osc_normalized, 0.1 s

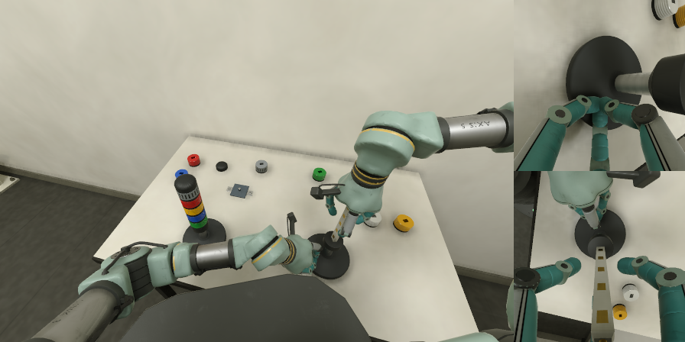R 342 -268 943, 0 -1 -100, 83 -56 0, 48, tips 0 -32 147, 28 16 146, -28 16 147. L 335 -219 774, 13 -64 -76, 15 -74 65, 0, tips 0 6 146, 5 -2 146, -5 -2 146. Base. Head -10 45. Camera 104 -16 1390, 69 -12 -71, -18 -98 0

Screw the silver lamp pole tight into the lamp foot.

[-0.002, 0.002, 0.001, 0.001, 0.003, 0.163, 0.32, 0.000, 0.000, 0.000, 0.000, 0.000, 0.000, 0.000, 0.000, 0.000, 0.000, 0.000, 0.000, 0.000, 0.000, 0.000, 0.30, 0.000, 0.000, 0.000, 0.000, 0.000, 0.000, 0.000, 0.000, 0.000, 0.000, 0.000, 0.000, 0.000, 0.000]
